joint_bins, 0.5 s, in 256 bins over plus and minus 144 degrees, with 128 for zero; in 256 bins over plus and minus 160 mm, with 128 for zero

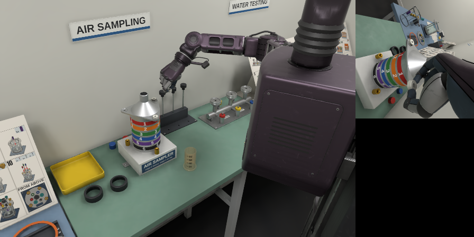R joints 59 71 -60 90 115 -61 -86, 496 -300 1030, 35 2 -94, 6 100 5, 6, tips 15 25 90, 15 50 92, 6 38 53, -8 36 48, -18 35 43. Torso joints 745. Base. Camera 47 478 1487, 39 -75 -54, -88 -47 1

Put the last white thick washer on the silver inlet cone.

146 112 119 115 131 115 124 10 127 126 129 127 128 129 128 127 131 128 127 130 129 127 130 128 128 128 128
